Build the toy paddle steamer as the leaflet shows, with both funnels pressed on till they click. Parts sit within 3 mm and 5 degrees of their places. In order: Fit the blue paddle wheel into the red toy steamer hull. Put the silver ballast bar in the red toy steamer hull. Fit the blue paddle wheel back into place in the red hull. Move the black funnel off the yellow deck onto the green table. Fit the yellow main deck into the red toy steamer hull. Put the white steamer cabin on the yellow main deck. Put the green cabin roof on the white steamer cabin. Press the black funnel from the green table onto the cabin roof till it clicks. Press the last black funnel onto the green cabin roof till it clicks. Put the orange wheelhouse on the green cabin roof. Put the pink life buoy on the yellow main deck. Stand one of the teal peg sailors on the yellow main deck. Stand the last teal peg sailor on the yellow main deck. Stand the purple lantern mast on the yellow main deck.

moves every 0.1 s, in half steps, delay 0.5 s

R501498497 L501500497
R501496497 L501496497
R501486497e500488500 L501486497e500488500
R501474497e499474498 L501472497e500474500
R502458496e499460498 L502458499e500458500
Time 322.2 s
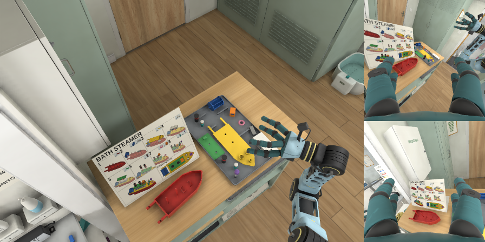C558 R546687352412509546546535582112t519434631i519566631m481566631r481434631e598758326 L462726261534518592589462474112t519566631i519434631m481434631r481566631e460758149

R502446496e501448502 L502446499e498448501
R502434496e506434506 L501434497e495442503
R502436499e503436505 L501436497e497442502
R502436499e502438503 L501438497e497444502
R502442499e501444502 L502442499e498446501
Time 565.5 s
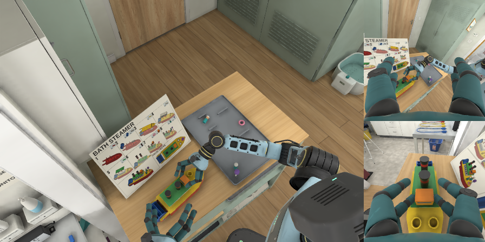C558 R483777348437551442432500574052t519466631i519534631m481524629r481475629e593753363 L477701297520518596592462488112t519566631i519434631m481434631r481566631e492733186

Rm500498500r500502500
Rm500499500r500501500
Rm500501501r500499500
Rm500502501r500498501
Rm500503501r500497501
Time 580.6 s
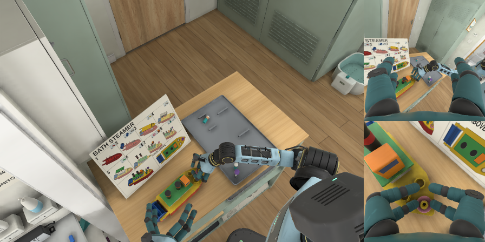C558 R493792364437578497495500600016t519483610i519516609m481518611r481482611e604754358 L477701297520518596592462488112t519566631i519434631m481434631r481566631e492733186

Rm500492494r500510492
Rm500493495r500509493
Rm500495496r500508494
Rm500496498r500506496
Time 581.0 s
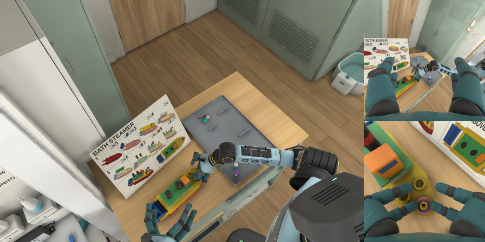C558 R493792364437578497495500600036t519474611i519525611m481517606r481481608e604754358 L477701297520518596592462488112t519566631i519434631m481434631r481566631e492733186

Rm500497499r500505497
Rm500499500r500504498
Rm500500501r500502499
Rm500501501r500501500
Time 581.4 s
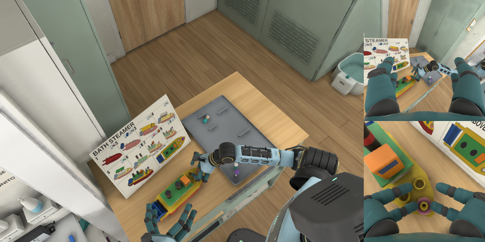C558 R493792364437578497495500600036t519474611i519526611m481518606r481481607e604754358 L477701297520518596592462488112t519566631i519434631m481434631r481566631e492733186

Rm500503502r500499501
Rm500505503r500497502
Rm500506503r500495503
Rm500505502r500494503
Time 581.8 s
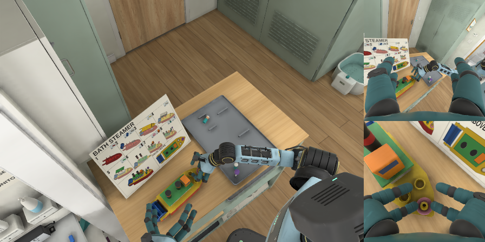C558 R493792364437578497495500600036t519474611i519526611m481519607r481482606e604754358 L477701297520518596592462488112t519566631i519434631m481434631r481566631e492733186

Rr500494503
R502494499
R502484499
R506472499500498500500
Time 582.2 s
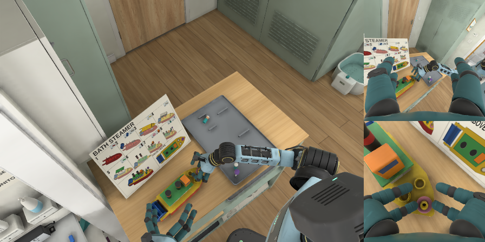C558 R493792364437578497495500600036t519474611i519526611m481522609r481480608e604754358 L477701297520518596592462488112t519566631i519434631m481434631r481566631e492733186

R517460502500492504500
R525458504499488507500
R528466505498486508500
R525478504499488507500
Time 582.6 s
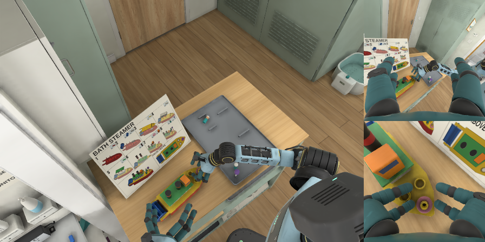C558 R493792364437578497495500600036t519474611i519526611m481526610r481474611e604754358 L477701297520518596592462488112t519566631i519434631m481434631r481566631e492733186

hold
hold
R502498499498498501500
hold
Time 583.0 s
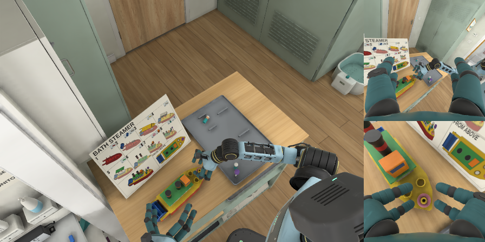C558 R496785364435576494491500600036t519474611i519526611m481526610r481474611e607752360 L477701297520518596592462488112t519566631i519434631m481434631r481566631e492733186

hold
hold
hold
Rt500497505i500503505m500504505r500497505
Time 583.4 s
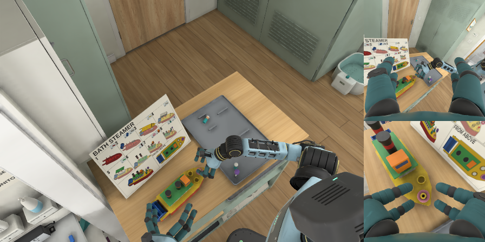C558 R498783365434575491486500599036t519474611i519526611m481526610r481474611e610750361 L477701297520518596592462488112t519566631i519434631m481434631r481566631e492733186

Rt500486514i500514514m500515514r500486514
Rt500473519i500529519m500529519r500471519
Rt500470514i500533515m500533515r500467515
Rt500476506i500526507m500526507r500474507
hold
Rt500494500i500506500
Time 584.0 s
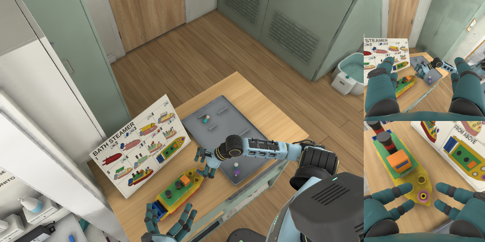C558 R498783365434574490486500599038t519473612i519527612m481527612r481473612e610750362 L477701297520518596592462488112t519566631i519434631m481434631r481566631e492733186

Rt500498500r500498500
Rt500503500i500496500m500495500r500504500
R510498501501496502500t500512500i500488500m500487500r500512500
R517494502500492504500t500512500m500487500
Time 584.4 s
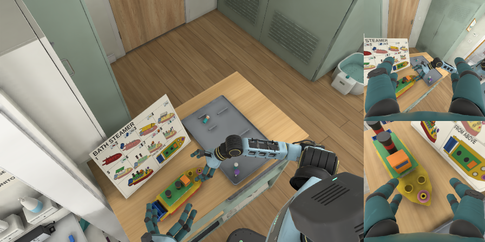C558 R498783365434574490486500599104t519440631i519560631m481560631r481440631e610750362 L477701297520518596592462488112t519566631i519434631m481434631r481566631e492733186

R532492505499486507500t500511500i500489500m500488500r500511500
R543488508497478511500t500511500i500489500m500488500r500511500
R556488510494470515500t500511500i500489500m500488500r500511500
R566488511494466517500t500511500i500489500m500488500r500511500
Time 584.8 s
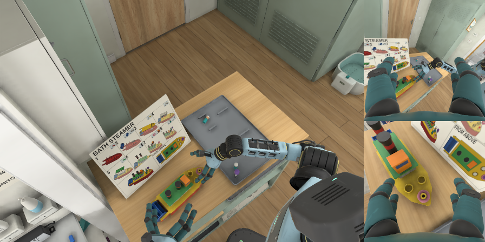C558 R498783365434574490486500599111t519436631i519563631m481563631r481437631e610750362 L477701297520518596592462488112t519566631i519434631m481434631r481566631e492733186

R571490512493464520500t500511500i500489500m500488500r500511500
R571492512493462520500t500511500i500489500m500488500r500511500
R571494512490462519500t500512500i500489500m500488500r500511500
R570494513490460519500t500512500i500489500m500488500r500511500
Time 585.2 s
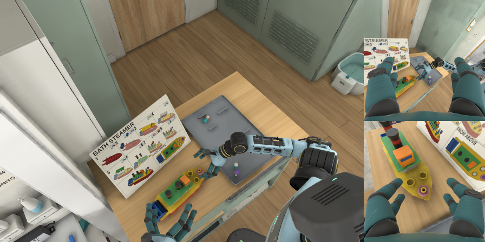C558 R504782365432571484477500597081t519452631i519549632m481547631r481451632e616746363 L477701297520518596592462488112t519566631i519434631m481434631r481566631e492733186

R571494512488460519500t500506500i500488500m500495500r500512500
R571496512488460519500t500505500i500494500m500495500r500506500
R571498512487460517500t500501499i500497499m500499499r500503499
R571498512487462517500t500506498i500494498m500493498r500506498
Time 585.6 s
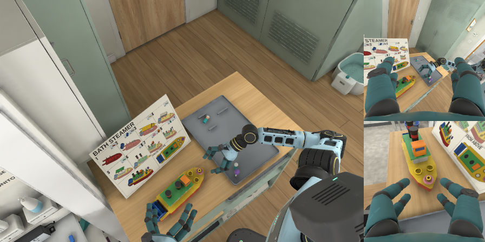C558 R515780367430563466457500590054t519466631i519536632m481533631r481464632e626738365 L477701297520518596592462488112t519566631i519434631m481434631r481566631e492733186

R566500511486464515500t500501500i500497500m500498500r500503500
R558502509486468512500t500502500i500496499m500497500r500504499
R547506506489472509500t500499501i500500501m500501501r500500501
R537508504491478505500i500501500r500499500
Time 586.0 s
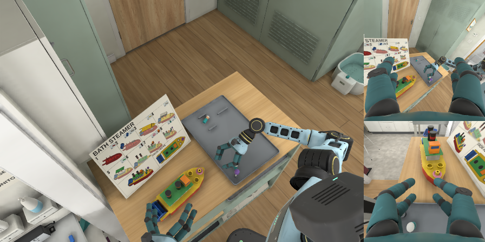C558 R527780369434553447438500578034t519475631i519526632m481525631r481474632e630736363 L477701297520518596592462488112t519566631i519434631m481434631r481566631e492733186

R524508502495486503500
R514508501497492502500
hold
R503502498
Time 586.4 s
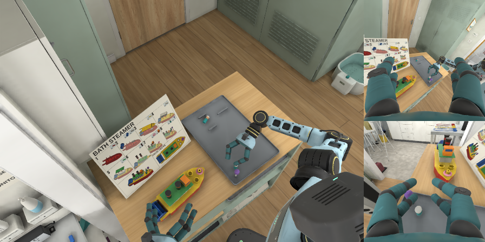C558 R538779371441543431424500565027t519478631i519522631m481522631r481478631e629737364 L477701297520518596592462488112t519566631i519434631m481434631r481566631e492733186

hold
hold
hold
R502508496
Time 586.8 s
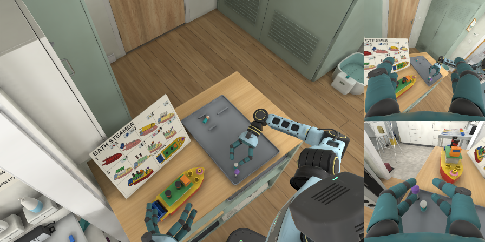C558 R542781372446539425419500558029t519477631i519523631m481522631r481477631e627737365 L477701297520518596592462488112t519566631i519434631m481434631r481566631e492733186

R504518495
R504530495
R504538495
R502544496
R502544499
R502542499e484510504
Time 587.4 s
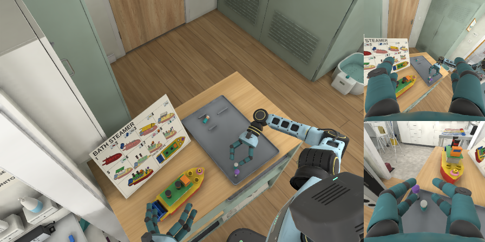C558 R542781371446539425419500558029t519477631i519523631m481522631r481477631e627737365 L477701297520518596592462488112t519566631i519434631m481434631r481566631e492733186

R502534499
R502524499
R502514499
hold
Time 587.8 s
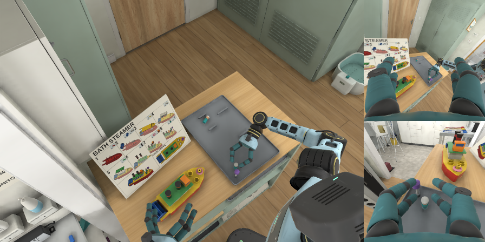C558 R542787371446539425419500558029t519477631i519523631m481522631r481477631e625739365 L477701297520518596592462488112t519566631i519434631m481434631r481566631e492733186

R501502497
hold
hold
hold
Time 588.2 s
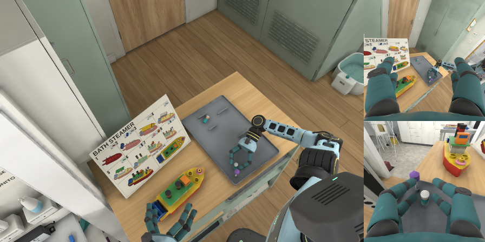C558 R543794371446539425419500558029t519477631i519523631m481522631r481477631e623741365 L477701297520518596592462488112t519566631i519434631m481434631r481566631e492733186

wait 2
Rt500505500i500496500m500495500r500504500
hold
Rt500506500i500496500m500495500r500504500
Rt500506500i500496500m500495500r500504500
Rt500506500i500496500m500495500r500504500
Rt500506500i500496500m500495500r500504500
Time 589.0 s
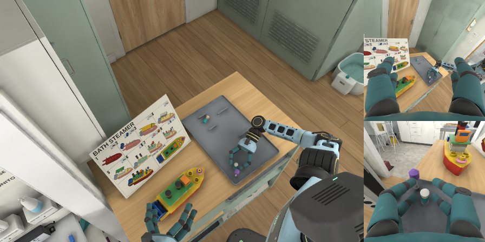C558 R542795371446539425419500558029t519477631i519523631m481522631r481477631e623741365 L477701297520518596592462488112t519566631i519434631m481434631r481566631e492733186

Rt500506500i500496500m500495500r500504500
Rt500506500i500496500m500500499r500499500
Rt500506500i500496501r500499500
Ri500496500m500500499
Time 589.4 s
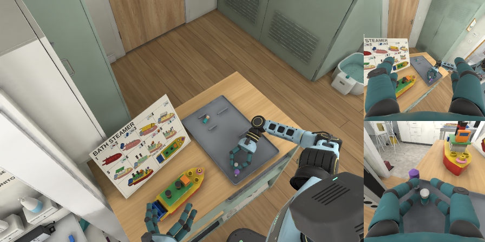C558 R542795371446539425419500558018t519484631i519519631m481517631r481482631e623741365 L477701297520518596592462488112t519566631i519434631m481434631r481566631e492733186

Ri500495500
Ri500494500m500500501
Rm500501500
Rt500501499i500498499m500499499r500502499
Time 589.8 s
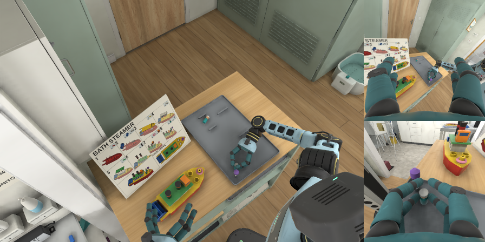C558 R542795371446539425419500558006t519492631i519514631m481515632r481483631e623741365 L477701297520518596592462488112t519566631i519434631m481434631r481566631e492733186

Rt500505498i500494497m500493498r500508498
Rt500508496i500489494m500488496r500512496
Rt500511494i500485492m500485494r500515494
Rt500511495r500515494
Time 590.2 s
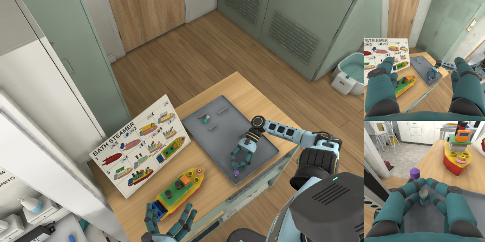C558 R542795371446539425419500558000t519495632i519509631m481515631r481482631e623741365 L477701297520518596592462488112t519566631i519434631m481434631r481566631e492733186

R502496499i500486493
R502486499
R499470498
R492446498
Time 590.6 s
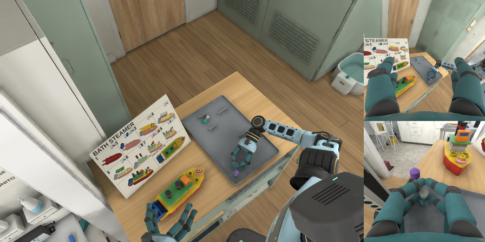C558 R542795371446539425419500558000t519496631i519508631m481514631r481484631e623741365 L477701297520518596592462488112t519566631i519434631m481434631r481566631e492733186

R481426495500504500500
R455420489500510500500
R426426482498516501500
R400442478498520501500
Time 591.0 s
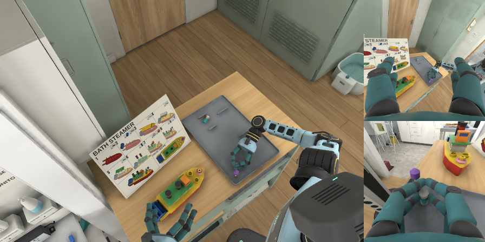C558 R543794371446539425419500558000t519497631i519508631m481513631r481485631e623741365 L477701297520518596592462488112t519566631i519434631m481434631r481566631e492733186

R388462476498524501500
R381480476498526501500
R378492475499526503500
R375500474501528502500
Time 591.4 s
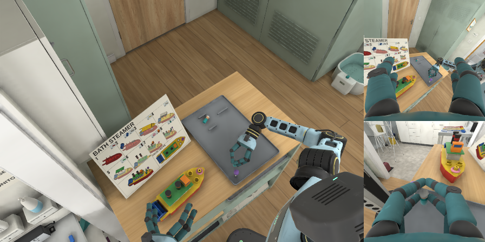C558 R539784371445540427420500560000t519497631i519508631m481513631r481485631e626738365 L477701297520518596592462488112t519566631i519434631m481434631r481566631e492733186

R378504475501528502500
R389508475501526502500
R404510481501522502500
R424512483501518502500e454518496
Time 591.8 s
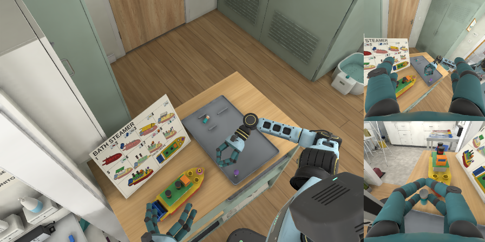C558 R521776367437540433428501569000t519497631i519508631m481513631r481485631e621741366 L477701297520518596592462488112t519566631i519434631m481434631r481566631e492733186

R445514488501514502500
R466514492
R484510495500506500500
hold
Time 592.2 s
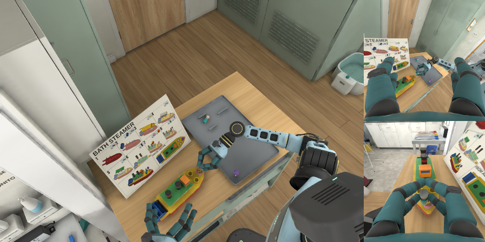C558 R500777363428539443438501579000t519497631i519508631m481513631r481485631e611747366 L477701297520518596592462488112t519566631i519434631m481434631r481566631e492733186

R500502500
hold
hold
hold
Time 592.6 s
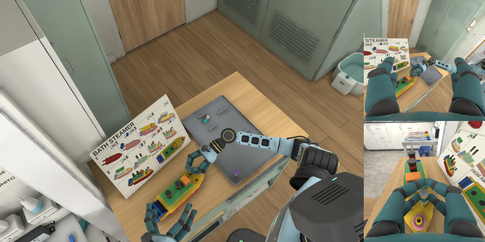C558 R489779361423539449445500584000t519497631i519508631m481513631r481485631e604749365 L477701297520518596592462488112t519566631i519434631m481434631r481566631e492733186

hold
R502502499
R500506500502500499500
R499508498
R499510498
R501510497
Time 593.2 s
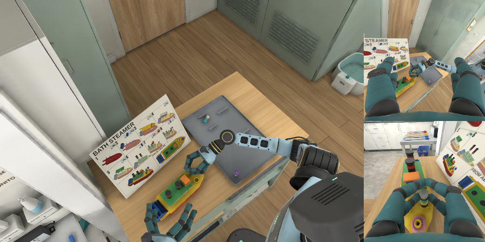C558 R488780361422539450446500584000t519497631i519508631m481513631r481485631e604750365 L477701297520518596592462488112t519566631i519434631m481434631r481566631e492733186

R502510499
R502508499
R502508499
R502508499
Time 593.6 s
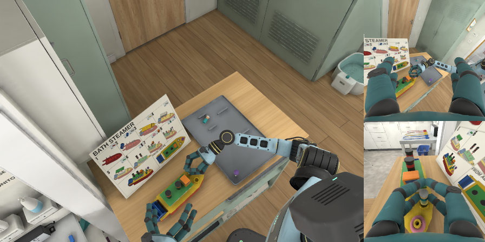C558 R488781361422539451446500584000t519497631i519508631m481513631r481485631e603750365 L477701297520518596592462488112t519566631i519434631m481434631r481566631e492733186

R502508499
R502508499
R502508499
R502508499
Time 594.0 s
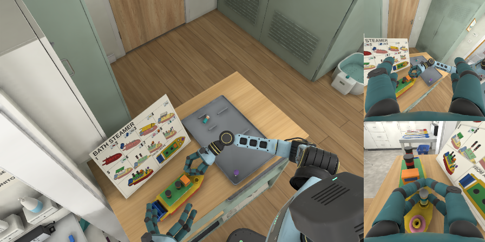C558 R488783361423539451446500584000t519497631i519508631m481513631r481485631e603750364 L477701297520518596592462488112t519566631i519434631m481434631r481566631e492733186

R502508499
R502508499
R502506499
hold
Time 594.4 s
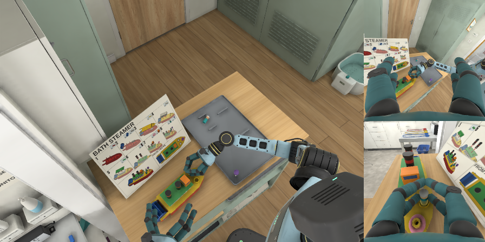C558 R488785361423539451446500584000t519497631i519508631m481513631r481485631e602751364 L477701297520518596592462488112t519566631i519434631m481434631r481566631e492733186

R502498499
hold
hold
R502500499
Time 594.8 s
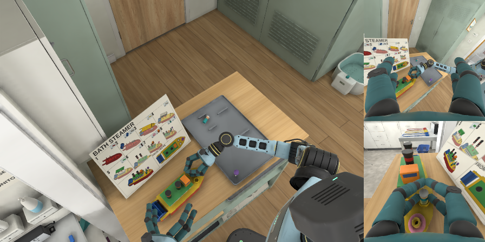C558 R488786361422539451446500584000t519497631i519508631m481513630r481485631e602751363 L477701297520518596592462488112t519566631i519434631m481434631r481566631e492733186

hold
hold
Rt500508496i500486494m500487495r500513495
Rt500497499i500497498m500496498r500504498
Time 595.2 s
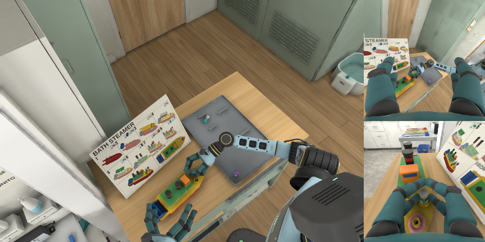C558 R488786361423540451446500584000t519497631i519508631m481513630r481485631e602751363 L477701297520518596592462488112t519566631i519434631m481434631r481566631e492733186

Rt500479501i500516500m500512500r500489500
Rt500473501i500527501m500522501r500480501
Rt500473500i500527500m500523500r500479500
Ri500517500m500514500r500487500
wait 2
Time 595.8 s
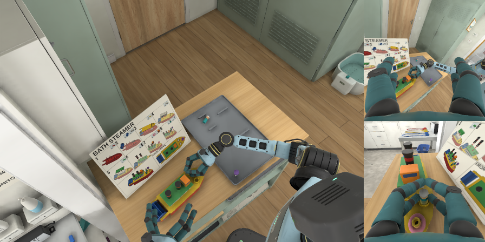C558 R488786361423540451446500584000t519494631i519508631m481514631r481484631e602751363 L477701297520518596592462488112t519566631i519434631m481434631r481566631e492733186

R502496499t500499500
R502482499
R502466503500502500500
R507448521502510499500
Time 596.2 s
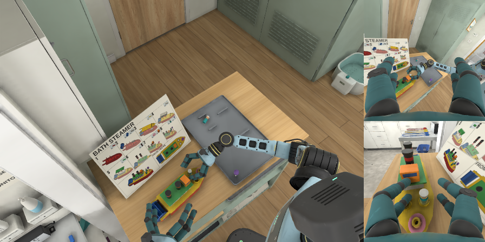C558 R488786361423540451446500584053t519465631i519535631m481536631r481464631e602751363 L477701297520518596592462488112t519566631i519434631m481434631r481566631e492733186

R515442542502518496500
R523450570504530495500
R529468587505538493500
R530484598504544491500
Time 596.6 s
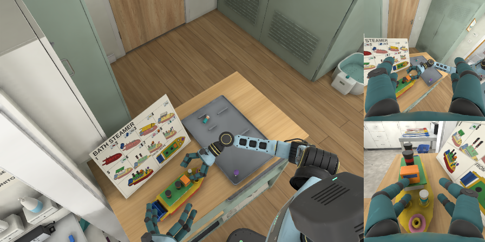C558 R488784361423540451446500584056t519464631i519536631m481536631r481464631e602751364 L477701297520518596592462488112t519566631i519434631m481434631r481566631e492733186

R530496602504546491500
R529504603503546489500
R529512603503546489500
R530516605501548490500
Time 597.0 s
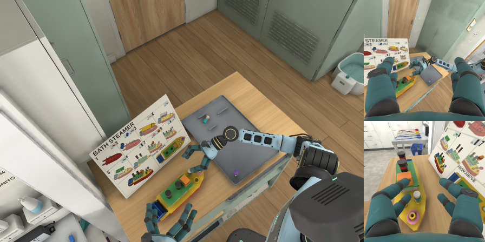C558 R490776369418542461457500590056t519464631i519536631m481536631r481464631e607747367 L477701297520518596592462488112t519566631i519434631m481434631r481566631e492733186

R530518605501548490500
R531518604500548488500
R530518605500548488500
R530518605500548488500
